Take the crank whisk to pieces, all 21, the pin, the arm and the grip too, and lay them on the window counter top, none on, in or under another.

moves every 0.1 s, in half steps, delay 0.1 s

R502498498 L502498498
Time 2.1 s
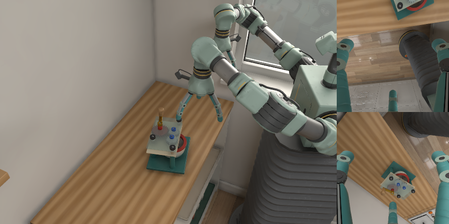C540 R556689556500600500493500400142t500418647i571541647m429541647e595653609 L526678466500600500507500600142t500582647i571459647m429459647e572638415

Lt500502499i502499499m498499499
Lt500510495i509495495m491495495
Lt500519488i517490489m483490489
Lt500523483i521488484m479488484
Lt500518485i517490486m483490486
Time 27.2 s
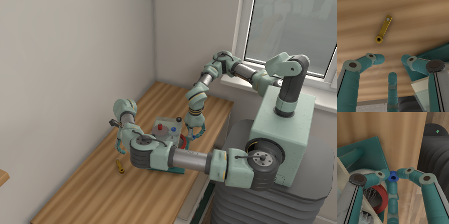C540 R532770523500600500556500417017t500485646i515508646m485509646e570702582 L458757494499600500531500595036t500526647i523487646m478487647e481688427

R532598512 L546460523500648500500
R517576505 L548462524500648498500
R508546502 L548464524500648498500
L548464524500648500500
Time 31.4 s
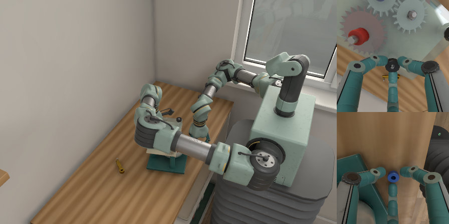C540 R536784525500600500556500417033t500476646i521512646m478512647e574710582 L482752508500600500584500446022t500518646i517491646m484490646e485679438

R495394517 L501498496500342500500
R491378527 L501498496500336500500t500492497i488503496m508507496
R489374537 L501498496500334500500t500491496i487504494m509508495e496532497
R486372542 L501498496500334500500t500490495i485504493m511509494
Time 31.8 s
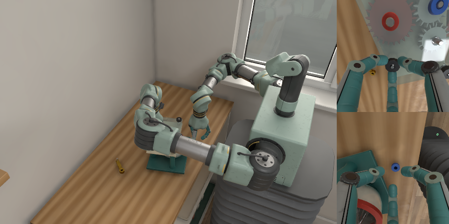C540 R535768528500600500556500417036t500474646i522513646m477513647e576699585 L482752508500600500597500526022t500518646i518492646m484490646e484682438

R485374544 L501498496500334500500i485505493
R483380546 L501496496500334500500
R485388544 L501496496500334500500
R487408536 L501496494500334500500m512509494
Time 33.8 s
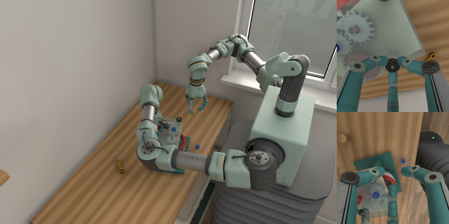C540 R531739541500600500556500417036t500474646i522513646m477513647e582680588 L482751508500600500491500400023t500519646i518491646m483490647e486707439

L501498496500594500500t500503500i502498500m497499500
L500498498500636500500t500503500
L502498498500654500500
L503496496500660500500i501499500m499499500
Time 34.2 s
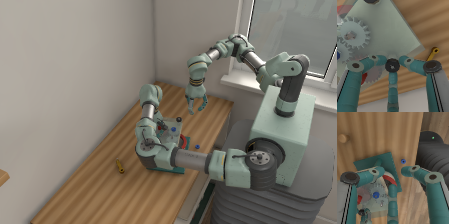C540 R530739541500600500556500417036t500474646i522513646m477513647e582680588 L482752508500600500446500416028t500522646i519489646m480489647e484700438

L501496496500662500500t500501500m499499500
L501496496500664500500t500501500i501499500
L501496496500664498500t500501500
L501496496500664498500t500501500
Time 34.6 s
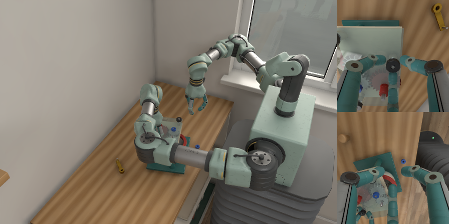C540 R531739541500600500556500417036t500474646i522513646m477513647e582680588 L482752508500600499401499488031t500523646i520488646m479488647e484693437

L501498496500664500500
L503498496502664500500
L503496496502664500500e501476504
L503496496500664500500
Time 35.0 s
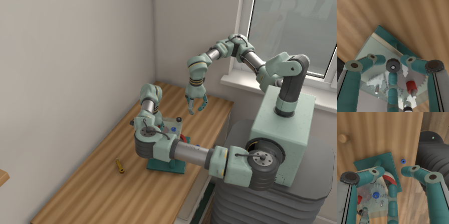C540 R531739541500600500556500417036t500474646i522513646m477513647e582680588 L482752508500600500428500569032t500524646i521488646m479488647e484688437

L501496496500664500500
L500498498500664500500
L500498498500664500500
L503498496500664500500
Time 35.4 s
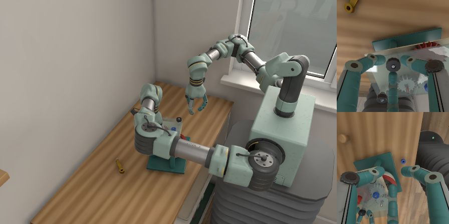C540 R531739541500600500556500417036t500474646i522513646m477513647e582680588 L482751508500600500508500600032t500524646i521488646m479488647e484683438

L501496496500664498500
L503496496500664498500
L501496496500664498500e503490505
L501498496502664500500
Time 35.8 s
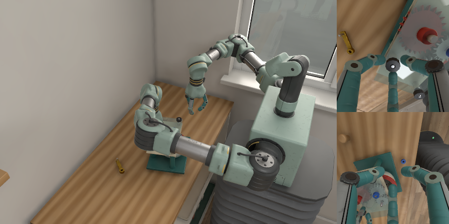C540 R531739541500600500556500417036t500474646i522513646m477513647e582680588 L482751508500600500582500557032t500524646i521488646m479488647e485680438

L500498498502664500500t500496500i497502500m504502500
L501498496502664500500i496502500
L503498496500656500500t500496500i496502500m505502500
L502496498500610500500t500496500i496502500m505503500
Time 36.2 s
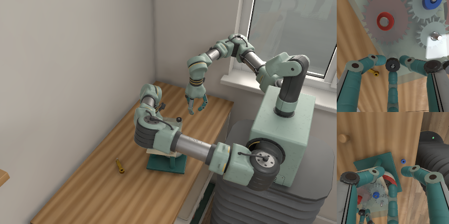C540 R530739541500600500556500417036t500474646i522513646m477513647e582680588 L481752508500600500596500472026t500521646i518489647m482490647e485677438

L503498496500550500500t500501500i500501500m505503500
L503498496500470500500t500499499i497503498m503501498
L503498496500406500500t500494497i493506496m508503495
L503498496500364500500t500492497i490507495m510505494
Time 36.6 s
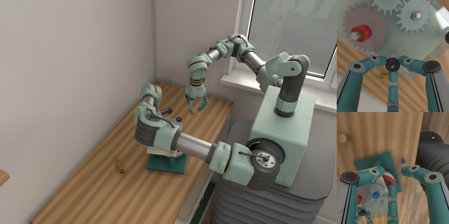C540 R530739541500600500556500417036t500474646i522513646m477513647e582680588 L481751508500600500587500451023t500520646i517490647m484491647e485677438

L503496496500344500500i489505495m509507495
L503496496500338500500t500493497i488505495m510508495e496524497
L503496496500336500500t500491497i487505494m511508494
L500496498500336500500t500490496i486507493m512509493
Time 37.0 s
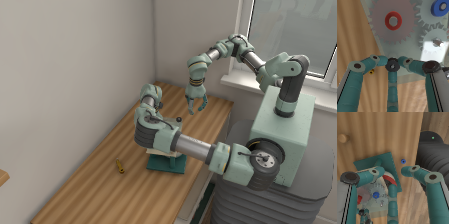C540 R530739541500600500556500417036t500474646i522513646m477513647e582680588 L482752508500600500595500530021t500519646i517491646m485491646e484680438

L501496496500336500500
L501496496500336500500t500491496i486507493m513509493
L501496496500336500500e498530502
L501496496500336500500
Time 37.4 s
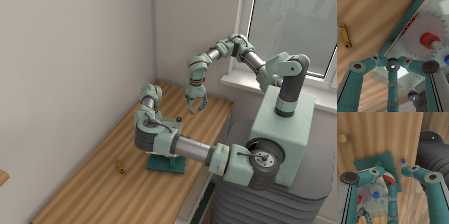C540 R531739541500600500556500417036t500474646i522513646m477513647e582680588 L482751508500600500537500593021t500519646i516490646m484491646e484683437

L501496496500334500500
L501496496500334502500
L501496496500334500500
L501496496500336500500
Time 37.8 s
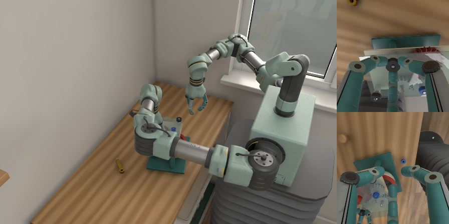C540 R531739541500600500556500417036t500474646i522513646m477513647e582680588 L482751508500600500451500587021t500519646i516490646m484491646e484687437

Re498502500 L501496496500336500500e501536504
L501496496498336500500
L501496496498336500500
L501496496500336500500
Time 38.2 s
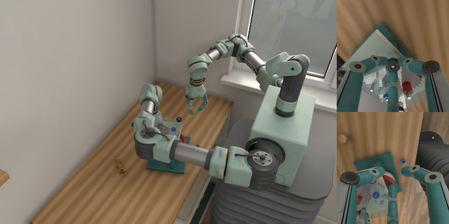C540 R531739541500600500556500417036t500474646i522513646m477513647e582680588 L482751508500600500402500518021t500519646i515490646m484491646e484693437

L501496496500336500500
L501496496500336500500
L501496496500336500500e507540507
L501496496500334500500i487506493m513508493
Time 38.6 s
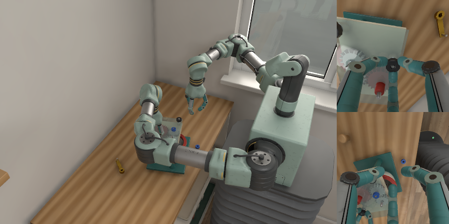C540 R531739541500600500556500417036t500474646i522513646m477513647e582680588 L482751508500600500424500435021t500519646i516490646m484491646e484698437

L501496496500342500500
L501496496500384500500
hold
L503496496500472500500
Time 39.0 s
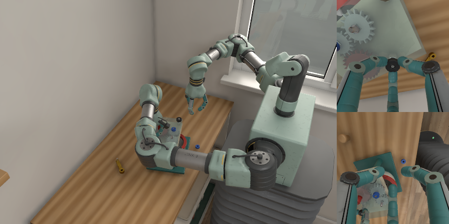C540 R530739541500600500556500417036t500474646i522513646m477513647e582680588 L481751508500600500491500400021t500518646i516490646m484491646e485703438

Lt500492496i488506494m512507494
Lt500493497i489505495m511506495
Lt500494498i491504496m509506496
Lt500495498i493503497m507504497
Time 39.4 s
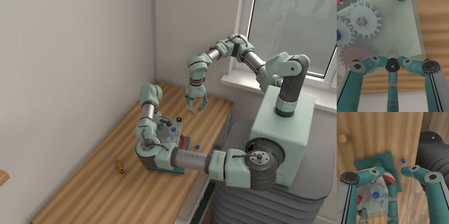C540 R530739541500600500556500417036t500474646i522513646m477513647e582680588 L482751508500600500499500400021t500519646i516489646m484491647e485703438

L503496496500506500500t500498499i497501499m503502499
L501496496500518500500t500501500i501500500m499500500
L501498496500560500500t500502500i502499500m498499500e497476504
L501498496500604500500t500503500i503499500m498498500
L501498496500638500500t500503500i503499500m498498500
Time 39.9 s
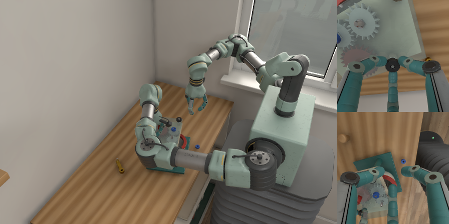C540 R530739541500600500556500417036t500474646i522513646m477513647e582680588 L482751508500600500482500402025t500520646i518488647m482490647e484700438

L503496496500654500500
L503496496500660500500m498499500
L501496496500662500500t500501500i501500500
L501498496500664500500i501500500
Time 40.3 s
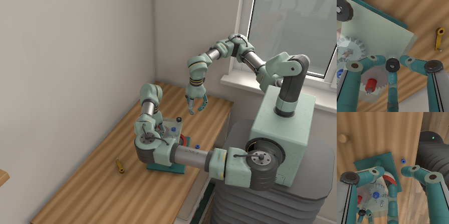C540 R531739541500600500556500417036t500474646i522513646m477513647e582680588 L482751508500600499416499446030t500523646i520488647m480488647e484694437

L501498496500664498500t500501500
L501498496500664498500
L503496496500664498500
L503496496502664500500e501478504
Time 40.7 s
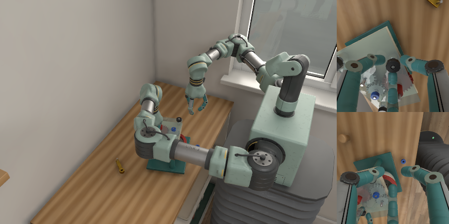C540 R531739541500600500556500417036t500474646i522513646m477513647e582680588 L481751508500600499405500531032t500524646i521488647m479488647e484688437

L502496498502664500500
L501498496502664500500
L501498496500664500500
L501496496500664500500
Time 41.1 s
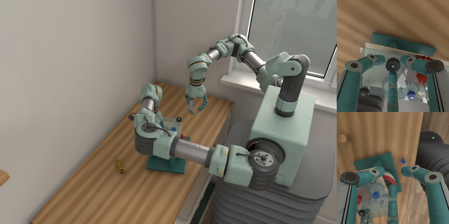C540 R531739541500600500556500417036t500474646i522513646m477513647e582680588 L482751508500600500464500593032t500524646i521488647m479488647e484684437

L503498496500664500500
L501496496500664500500
L503498496500664500500
L500496498502664500500
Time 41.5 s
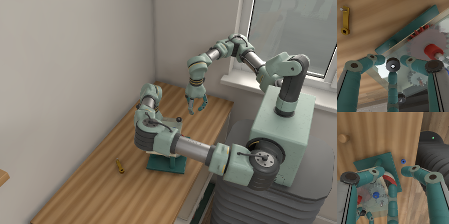C540 R531739541500600500556500417036t500474646i522513646m477513647e582680588 L482751508500600500550500587032t500524646i521488647m479488647e484680438

L503498496500664498500
L500498498500664500500e504492509
L500496498500664500500t500497500i496503500m505503499
L501496496500664500500t500496500
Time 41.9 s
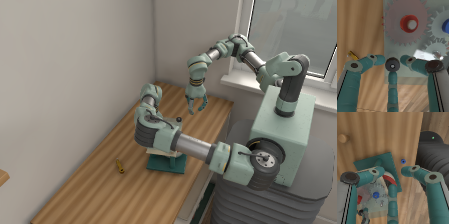C540 R531739541500600500556500417036t500474646i522513646m477513647e582680588 L482751508500600500599500516032t500524646i521488647m479488647e485677439

L503498496500656500500t500496501i496503500m505503500
L503498496500610500500t500496500i495503500m504502500
L503498496500550500500t500499499i497502498m502501499
L503498496500470500500t500495497i492505496m508504496
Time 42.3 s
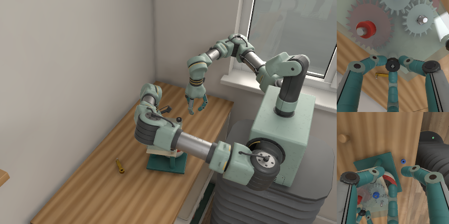C540 R530739541500600500556500417036t500474646i522513646m477513647e582680588 L482751508500600500583500444023t500520647i517489648m483491647e485675439

L501498496500406500500t500492496i488508493m513506493
L503496496500364500500t500494497i491506495m510505495
L503496496500346500500t500495498
L503496496500340500500t500494498i489505495e496524497
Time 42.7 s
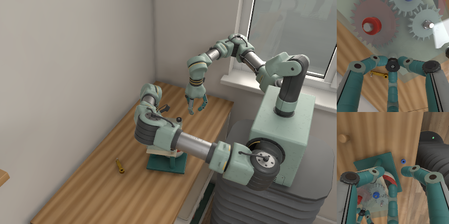C540 R530739541500600500556500417036t500474646i522513646m477513647e582680588 L481751508500600500599500487021t500519646i517491646m484491646e485677439

L503496496502336500500t500493497i488506494m510506495
L503496496502336500500t500492497i487506494m511507494
L501496496500336500500t500491496i486507493m512508493
L501496496500336500500
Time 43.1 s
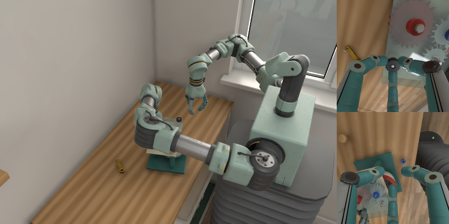C540 R530739541500600500556500417036t500474646i522513646m477513647e582680588 L482751508500600500574500568021t500519646i517491646m484491646e484680438

L500496498500334500500
L500496498500334500500i486506493m512507494
L501496496500334500500e498532502
L501496496500336500500
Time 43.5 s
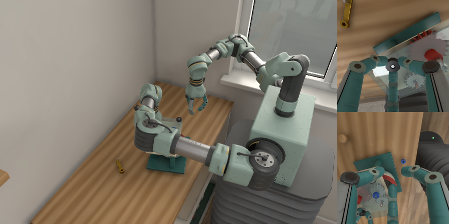C540 R531739541500600500556500417036t500474646i522513646m477513647e582680588 L482751508500600500494500600021t500519646i516491646m484492646e484683437

L501496496500336500500
L501496496500336500500
L501496496500336500500
L501496496500336500500
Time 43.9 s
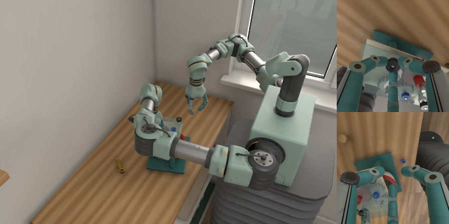C540 R531739541500600500556500417036t500474646i522513646m477513647e582680588 L482751508500600500419500558021t500519646i516490646m484492646e483688437

L501496496498336500500
L501496496498334500500
L501496496498334500500e504540509
L501496496500336500500
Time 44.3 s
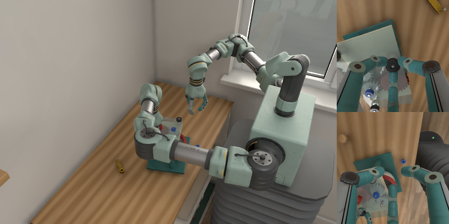C540 R531739541500600500556500417036t500474646i522513646m477513647e582680588 L482751508500600500404500474021t500519646i516490646m484491646e484693437

L501496496500336500500
L503496496500336500500
L503496496500344500500t500494498i490506495m510505495
L503496496500390500500t500498499i497502498m504502498
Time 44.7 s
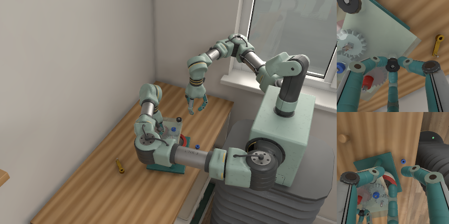C540 R530739541500600500556500417036t500474646i522513646m477513647e582680588 L482751508500600500460500409021t500519646i516490646m484491646e484699437

L503496496500450500500t500501500i501500500m499500500
L503496496500530500500t500502500i501499500m498499500
L503496496500594500500t500503500i502498500m497499500
L501496496500636500500
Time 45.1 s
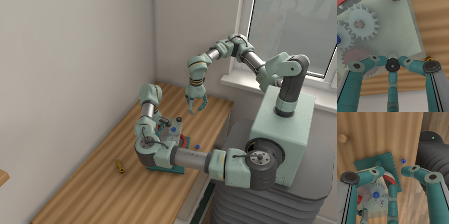C540 R530739541500600500556500417036t500474646i522513646m477513647e582680588 L482751508500600500482500402025t500521646i518489646m482490647e484699437

L501496496500654500500
L501496496500662500500
L501498496500664500500t500501500i501500500m499499500
L501498496500664500500i502500500e500472500
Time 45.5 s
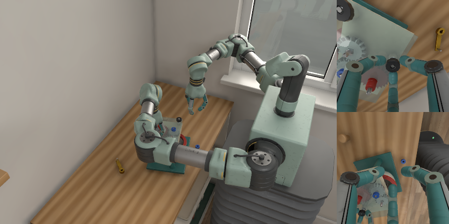C540 R531739541500600500556500417036t500474646i522513646m477513647e582680588 L482751508500600499410500456029t500523646i519488646m480489647e484692437

L501498496502664500500t500501500m499499500
L503498496502664500500m499499500
L502496498500664500500t500501501
L502496498500664500500
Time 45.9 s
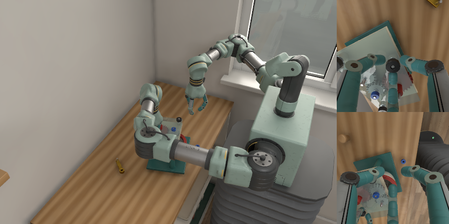C540 R531739541500600500556500417036t500474646i522513646m477513647e582680588 L482751508500600500405500531031t500523646i521488646m479488647e484688437

L502496498500664500500
L501498496500664500500
L501496496500664500500
L501498496500664500500
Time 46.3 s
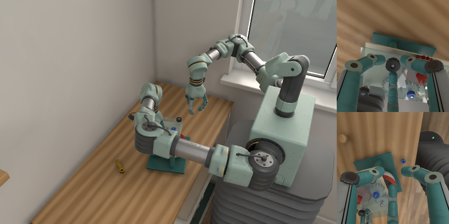C540 R531739541500600500556500417036t500474646i522513646m477513647e582680588 L482751508500600500464500593032t500524647i521488646m479488647e484683438

L501496496500664500500e503486505
L503498496500664498500
L503496496500664498500
L501498496500664498500
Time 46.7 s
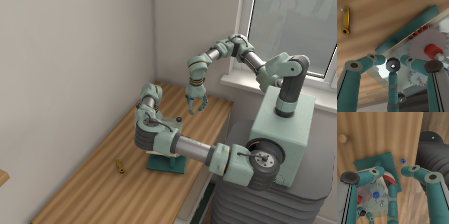C540 R530739541500600500556500417036t500474646i522513646m477513647e582680588 L482751508500600500550500587032t500524647i521488646m479488647e484680438

L501498496502664500500
L500498498502664500500
L503496496502664500500t500495500i497502500m504502500
L502496498500664500500t500494500i496502500
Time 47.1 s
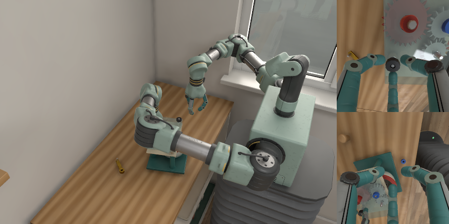C540 R531739541500600500556500417036t500474646i522513646m477513647e582680588 L481751508500600500599500516032t500524647i521488646m479488647e485677438

L503498496500656500500t500494500i496502500m504502500
L500498498500616500500t500494500i496502500m505502500
L501498496500568500500t500498499i499501499m502500499
Lt500494497i494504497m507503497
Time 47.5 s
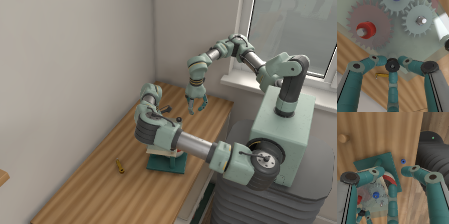C540 R531739541500600500556500417036t500474646i522513646m477513647e582680588 L482751508500600500582500443024t500519648i518489647m482490647e486675439

Lt500490495i489507494m512506494
Lt500488494i486509493m515508492
Lm514507493
L501496496500492500500t500492497i491505496m509504496
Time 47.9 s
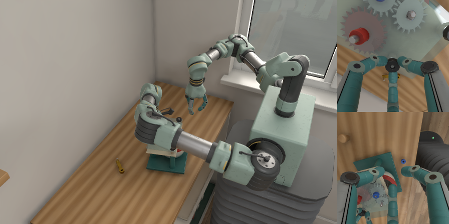C540 R530739541500600500556500417036t500474646i522513646m477513647e582680588 L482751508500600500578500437021t500518647i517491646m483491646e486675439

L501496496500450500500
L501496496500402500500m509505496
L501496496500364500500
L501496496500344500500e496524501
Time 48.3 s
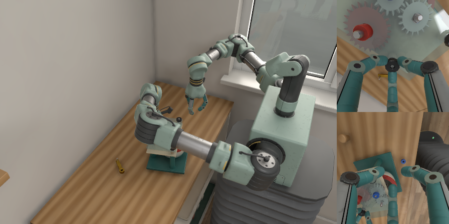C540 R531739541500600500556500417036t500474646i522513646m477513647e582680588 L482751508500600500593500462021t500518647i517491646m484490646e485676439

L501496496500338500500t500491496i489504495m509507495
L501496496500334502500t500490495i487505494m510508494
L501496496500334502500t500489494i485505493m511509493
L501496496500334502500
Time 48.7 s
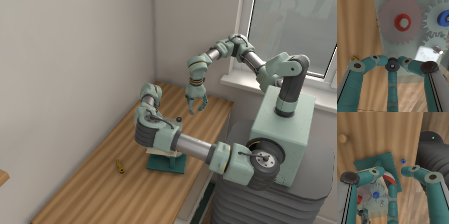C540 R531739541500600500556500417036t500474646i522513646m477513647e582680588 L482751508500600500589500546021t500518647i517491646m484490646e485679438

L501496496500334500500m511508494
L501496496500334500500
L501496496500334500500
L501496496500334500500e498530502
